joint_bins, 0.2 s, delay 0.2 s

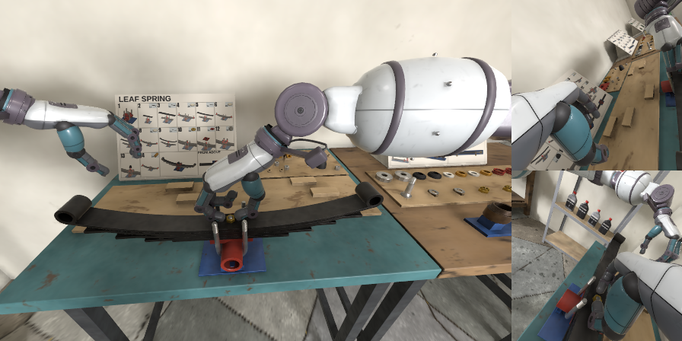R joints 142 45 -98 121 116 -48 -24, 574 27 96, 0 7 -100, -5 100 7, 6, tips 24 39 133, 26 77 135, 9 55 93. L joints -23 105 70 110 116 -46 -20, 718 298 170, 17 -20 -97, -63 73 -26, 57, tips 21 -19 153, 30 -97 155, 6 -96 155. Torso joints 273. Base. Head -4 31. Camera 270 -6 395, 85 -6 -52, -7 -100 0

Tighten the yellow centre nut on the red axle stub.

122 124 135 121 137 114 106 14 128 128 128 128 128 128 128 128 128 128 128 128 128 128 128 128 121 128 128 128 128 128 128 128 128 128 128 128 128 128 128 128
